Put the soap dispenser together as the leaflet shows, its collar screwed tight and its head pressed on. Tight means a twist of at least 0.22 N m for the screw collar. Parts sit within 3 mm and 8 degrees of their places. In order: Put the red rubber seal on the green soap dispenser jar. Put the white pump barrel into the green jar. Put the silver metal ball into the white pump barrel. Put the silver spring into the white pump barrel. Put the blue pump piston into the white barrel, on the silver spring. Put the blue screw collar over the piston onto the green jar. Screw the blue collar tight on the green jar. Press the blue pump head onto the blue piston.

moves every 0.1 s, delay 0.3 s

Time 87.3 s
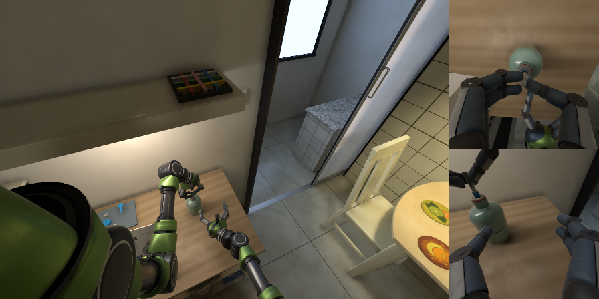C545 R490716361478531592597500524105t500438646i512561647m488561647e551658244 L463703374495600500593505537003t500510629i512490631m488490630e456659281

L500505499
L500505499
hold
hold
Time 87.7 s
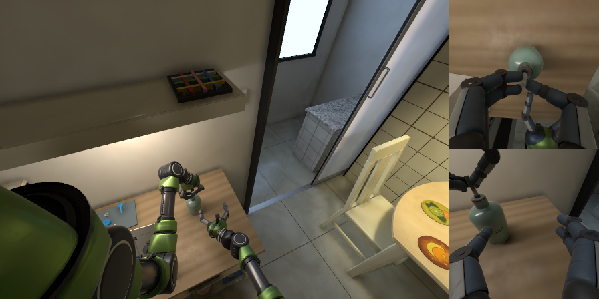C545 R490716361478531592597500524105t500438646i512561647m488561647e551658244 L463705373495600500593505537003t500510629i512490631m488490630e456659281

Li500501500
L501498499t500501500i500499500m500499500
L501493499t500503500i500497500m500497500
L501487500t500504500i500496500m500496500
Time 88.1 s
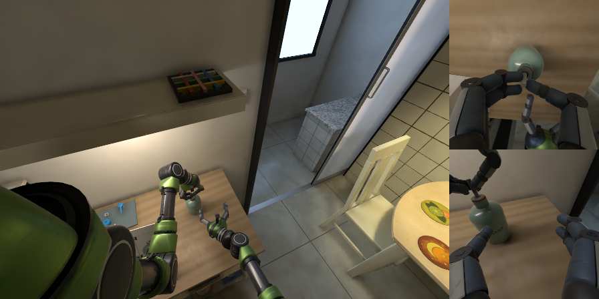C545 R490716361478531592597500524105t500438646i512561647m488561647e551658244 L463706374495600500593505537003t500510629i512490631m488490630e456659281

L501483500t500506500i500494500m500494500
L501482499t500511500i500489500m500489500
L501486499
L501492498
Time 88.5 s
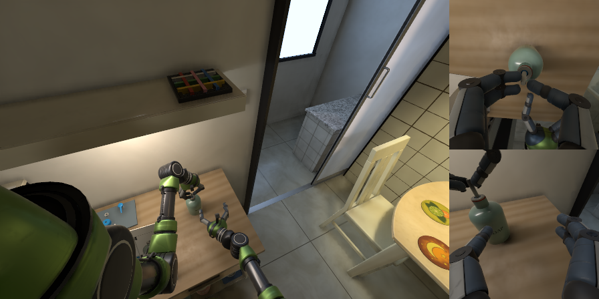C545 R490716361478531592597500524105t500438646i512561647m488561647e551658244 L463704374495600500593505537009t500513629i512487631m488487630e456659281

hold
hold
hold
Lt500501501
